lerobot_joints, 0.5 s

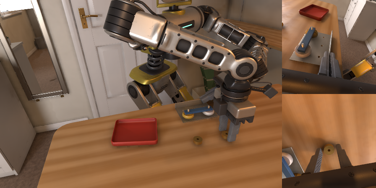R joints -58 133 44 99 -71 66 -17, 459 -275 801, 0 0 -100, 83 -55 0, 36. L joints 64 11 -80 87 120 -57 113, 316 -165 802, -50 -74 -45, -83 56 0, 3. Torso joints 263. Base. Camera 612 -709 1189, -67 55 -51, 67 73 -9
{"right_j1.pos": -58.1, "right_j2.pos": 133.3, "right_j3.pos": 43.8, "right_j4.pos": 98.8, "right_j5.pos": -70.8, "right_j6.pos": 66.5, "right_j7.pos": -17.0, "right_grip.pos": 32, "left_j1.pos": 64.0, "left_j2.pos": 11.1, "left_j3.pos": -80.0, "left_j4.pos": 86.9, "left_j5.pos": 119.7, "left_j6.pos": -57.2, "left_j7.pos": 112.8, "left_grip.pos": 2, "t1.pos": 263.5, "forward.pos": 0.0, "left.pos": 0.0, "turn_left.pos": 0.0}

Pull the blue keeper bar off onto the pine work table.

{"right_j1.pos": -53.7, "right_j2.pos": 132.3, "right_j3.pos": 44.0, "right_j4.pos": 101.6, "right_j5.pos": -69.4, "right_j6.pos": 69.4, "right_j7.pos": -16.0, "right_grip.pos": 32, "left_j1.pos": 64.0, "left_j2.pos": 11.1, "left_j3.pos": -80.0, "left_j4.pos": 87.0, "left_j5.pos": 119.7, "left_j6.pos": -57.1, "left_j7.pos": 112.8, "left_grip.pos": 0, "t1.pos": 263.5, "forward.pos": 0.0, "left.pos": 0.0, "turn_left.pos": 0.0}
